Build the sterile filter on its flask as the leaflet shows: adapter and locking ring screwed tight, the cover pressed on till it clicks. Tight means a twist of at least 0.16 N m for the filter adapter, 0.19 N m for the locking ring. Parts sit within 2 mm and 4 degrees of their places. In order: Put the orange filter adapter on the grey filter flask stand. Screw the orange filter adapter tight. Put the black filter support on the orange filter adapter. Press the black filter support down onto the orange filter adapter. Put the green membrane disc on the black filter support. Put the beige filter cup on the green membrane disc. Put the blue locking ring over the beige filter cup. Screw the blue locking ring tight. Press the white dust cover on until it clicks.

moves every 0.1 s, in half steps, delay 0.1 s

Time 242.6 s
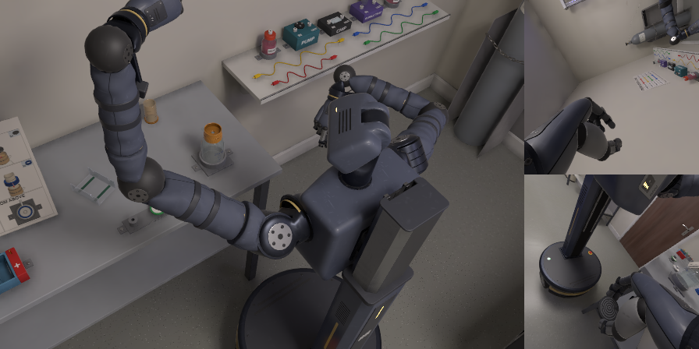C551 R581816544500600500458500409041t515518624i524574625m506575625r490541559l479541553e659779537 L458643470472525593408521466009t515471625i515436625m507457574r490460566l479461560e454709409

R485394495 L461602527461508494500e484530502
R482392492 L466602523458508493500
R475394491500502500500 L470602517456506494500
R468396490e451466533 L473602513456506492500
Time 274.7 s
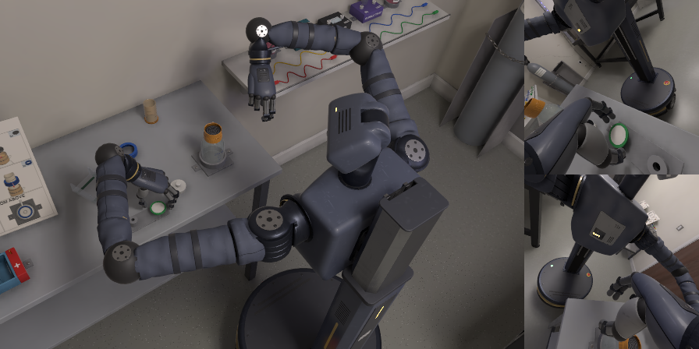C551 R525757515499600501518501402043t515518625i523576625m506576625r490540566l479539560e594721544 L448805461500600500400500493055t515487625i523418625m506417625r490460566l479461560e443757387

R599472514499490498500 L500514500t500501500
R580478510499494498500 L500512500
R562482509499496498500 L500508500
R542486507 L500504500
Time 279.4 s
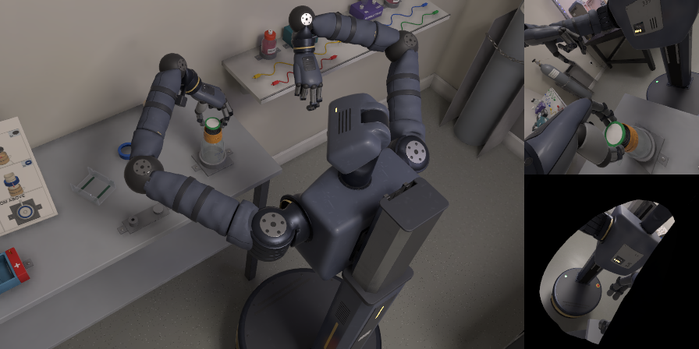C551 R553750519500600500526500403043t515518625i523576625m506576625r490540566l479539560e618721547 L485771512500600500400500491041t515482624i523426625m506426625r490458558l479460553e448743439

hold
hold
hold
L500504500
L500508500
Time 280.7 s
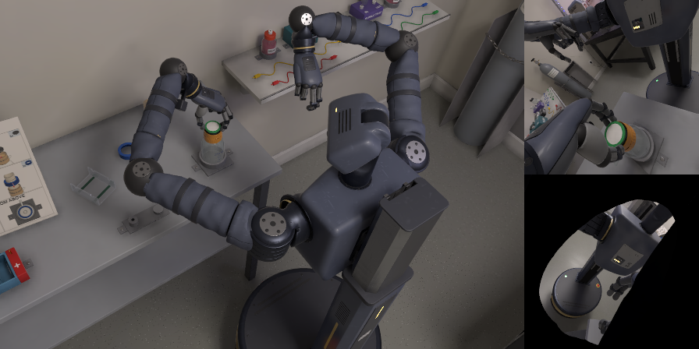C551 R553750519500600500526500403043t515518625i523576625m506576625r490540566l479539560e618721547 L485775512500600500400500491041t515482624i523426625m506426625r490458558l479460553e448745439

hold
L502502499
hold
hold
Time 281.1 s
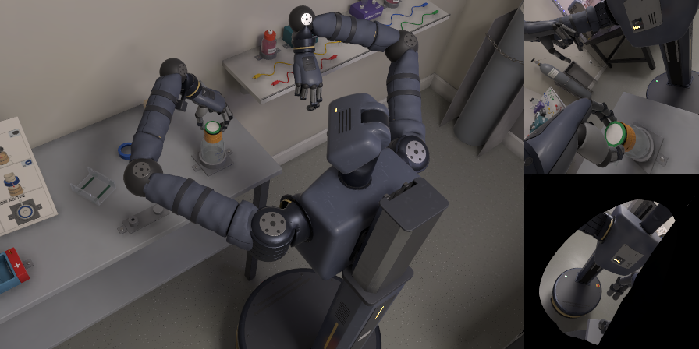C551 R553750519500600500526500403043t515518625i523576625m506576625r490540566l479539560e618721547 L485775512500600500400500491041t515483624i523426625m506427625r490458558l479460553e447745438

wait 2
Lt500496500i500502500m500501500
Lt500499500i500500501m500500501
Lt500501500i500498500m500498500
Lt500502500i500497500m500497500
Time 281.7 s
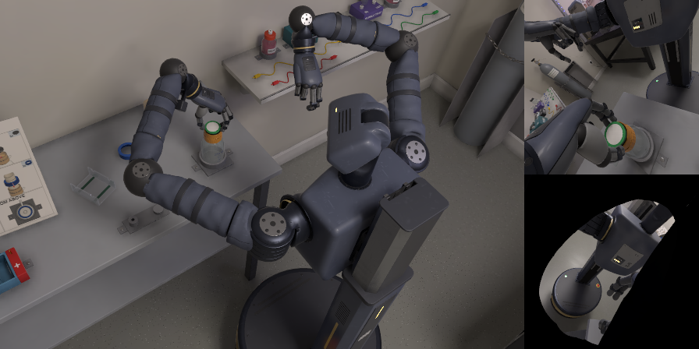C551 R553750519500600500526500403043t515518625i523576625m506576625r490540566l479539560e618721547 L485775512500600500400500491042t515484625i523426626m506427625r490458558l479460553e447745438

hold
hold
hold
Lm500498501
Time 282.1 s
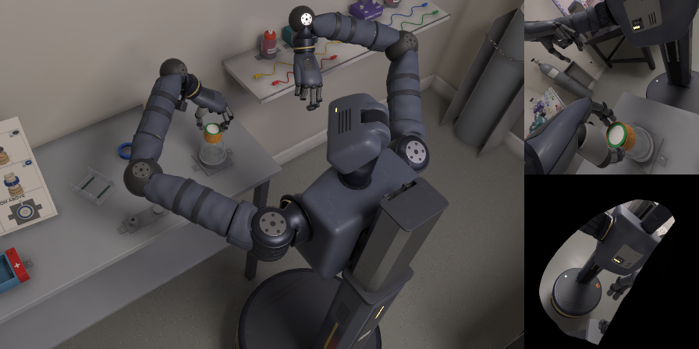C551 R553750519500600500526500403043t515518625i523576625m506576625r490540566l479539560e618721547 L485775512500600500400500491046t515485625i523423626m506426624r490458558l479460553e447745438

Lm500497501
hold
Li500499500r500500501l500500501
L501492502500498500500t500507500i500491500m500492500r500501504l500501503
L499480503500492500500t500515500i500483500m500484500l500501504
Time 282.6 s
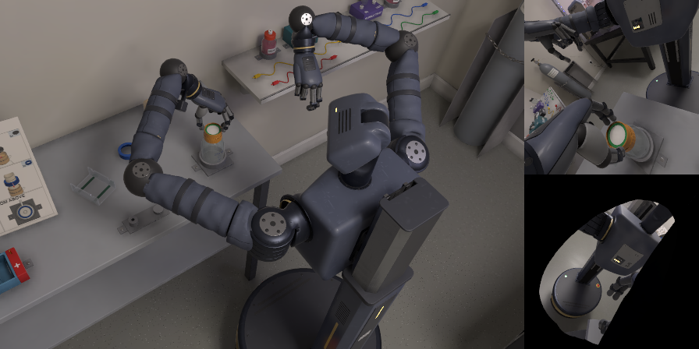C551 R553750519500600500526500403043t515518625i523576625m506576625r490540566l479539560e618721547 L486775512500600500400500491048t515485625i523423626m506423625r490459559l478460554e447745438

L485470511500482500500t500518500i500481500m501481500r500501504l501501504
L466468527500466500500r500500504l501500502
L448478541500450500500r500500502l501500502
L438496549500438500500t500501500r500500502e497486486
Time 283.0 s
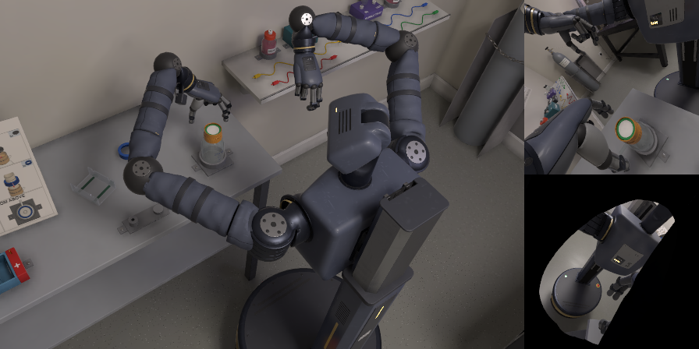C551 R553750519500600500526500403043t515518625i523576625m506576625r490540566l479539560e618721547 L481769516500600500404500472085t515503625i524403626m506403625r490460564l479461558e448743438

L436508550500432500500l500500501e495488483
L437514547501428502500r500500501e494492481
L441520546501426502500e494496481
L443520545503424501500e495494489
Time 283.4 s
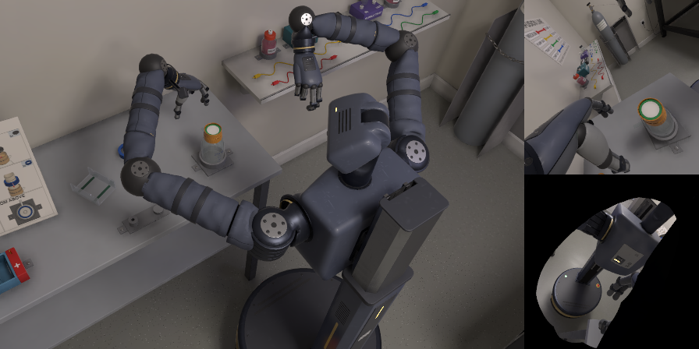C551 R553750519500600500526500403043t515518625i523576625m506576625r490540566l479539560e618721547 L467771527500600499431500428086t515504625i524403626m507403625r490460566l479461559e447741435

L445522544503424501500e498490490
L445524544501424502500e503486501
L445524544501426502500e507484512
L445524546501426502500e512486523
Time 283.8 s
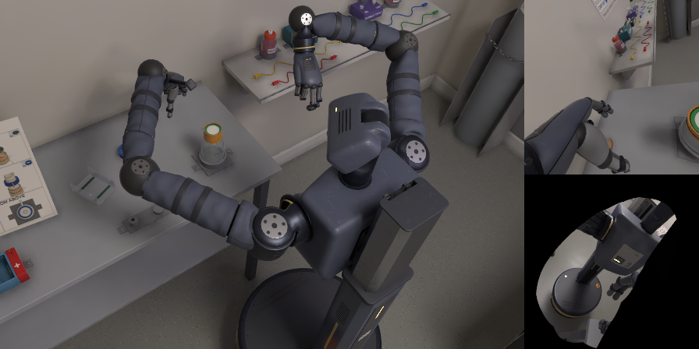C551 R553749519500600500526500403043t515518625i523576625m506576625r490540566l479539560e618721547 L454776536501600499480499402086t515504625i524403626m507403625r490460566l479461559e447739434

L445528546501428502500e517486530
L445528544501432502500e521486541
L448524541501442502500
L455522538501454502500
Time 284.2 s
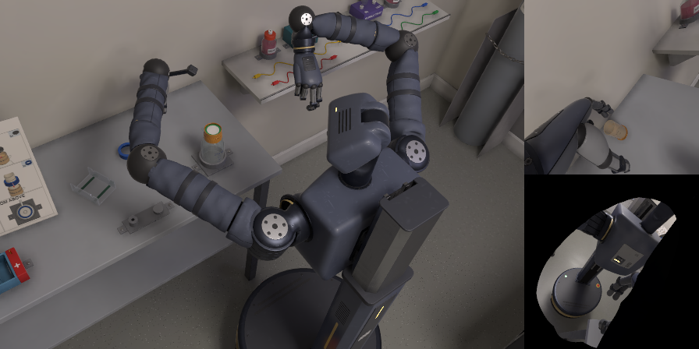C551 R553749519500600500526500403043t515518625i523576625m506576625r490540566l479539560e618721547 L442782546501600499531499405086t515504625i524403626m507403625r490460566l479461559e450736441

L461522531501464502500
L469518526501474502500
L477512518501482502500
L486508512501488502500
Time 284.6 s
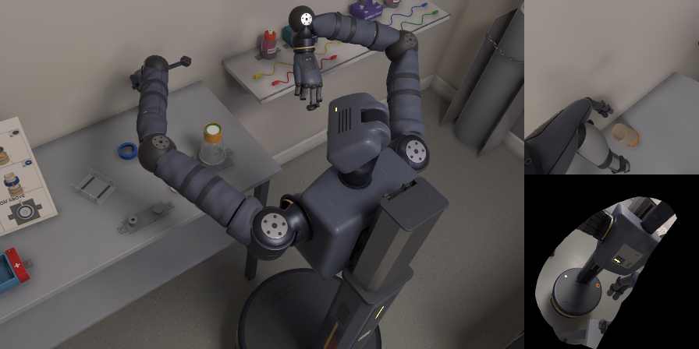C551 R553750519500600500526500403043t515518625i523576625m506576625r490540566l479539560e618721547 L434786552501600500553500415086t515504625i524403626m507403625r490460566l479461559e455737450

L490504508
L493502505500496500500
hold
hold
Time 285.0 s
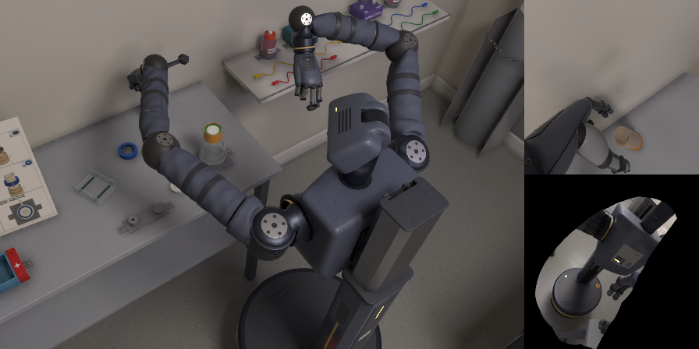C551 R553750519500600500526500403043t515518625i523576625m506576625r490540566l479539560e618721547 L432787554501600500558500418086t515504625i524403626m507403625r490460566l479461559e457738453

L500500500
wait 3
Lt500501500i500499500r500500501
Lt500504499i499496499m499497500r500503512l501501504
Lt500506499i498493499m498494500r498488541l501499526
Lt501507498i498493498m498492500r496461554l497476546
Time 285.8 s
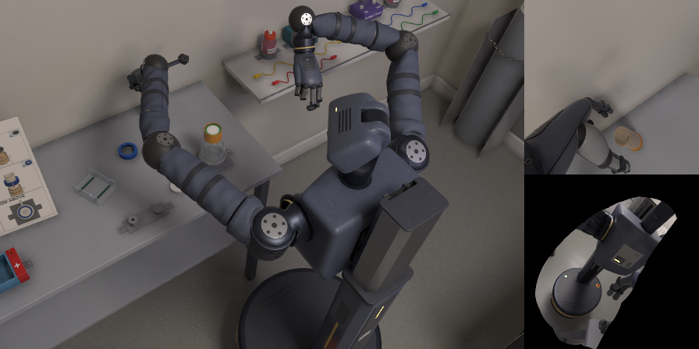C551 R553750519500600500526500403043t515518625i523576625m506576625r490540566l479539560e618721547 L432787554500600500558500418088t515505625i523401626m506402625r490461568l479462560e457738454

Lm498494500r497435542l492442540
Lt500503499r499450518l492439519
Lr501474502l496457498
Lt500501500r501487498l500485495
